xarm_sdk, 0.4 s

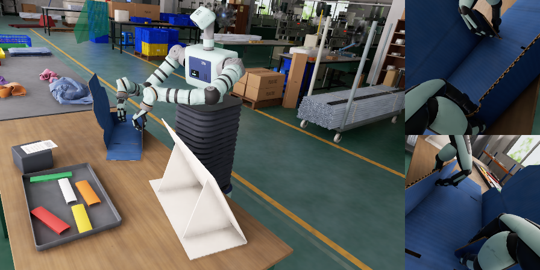R 562 -103 838, -4 17 -98, 79 61 8, 0, tips 13 33 103, 16 42 104, 3 44 105. L 557 59 841, -20 16 -97, -77 58 25, 0, tips 13 -30 104, 17 -39 103, 3 -40 104. Base. Camera 1388 1231 1462, -68 -61 -40, -70 71 10
right.set_servo_cartesian([562.2, -102.8, 838.1, 175.6, -9.1, 128.3])
right.set_gripper_position(0)
right.move_thumb(12.6, 32.7, 103.3)
right.move_index(15.8, 42.2, 103.8)
right.move_middle(2.6, 43.6, 104.7)
left.set_servo_cartesian([557.2, 59.3, 841.3, 165.3, 0.3, -127.1])
left.set_gripper_position(0)
left.move_thumb(12.7, -30.0, 103.6)
left.move_index(17.3, -39.0, 103.2)
left.move_middle(2.6, -39.9, 103.6)
base.move(0.0, 0.0, 0.0)

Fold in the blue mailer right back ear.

right.set_servo_cartesian([569.4, -92.1, 825.9, 178.9, -1.1, 117.8])
right.move_thumb(16.3, 54.9, 92.7)
right.move_index(16.8, 29.6, 97.4)
right.move_middle(3.7, 35.5, 100.7)
left.set_servo_cartesian([556.6, 60.7, 833.9, 164.8, 0.2, -126.9])
left.move_thumb(17.7, -65.4, 82.5)
left.move_index(15.3, -19.6, 90.5)
left.move_middle(4.8, -29.9, 98.0)
base.move(-0.1, 0.1, 0.0)
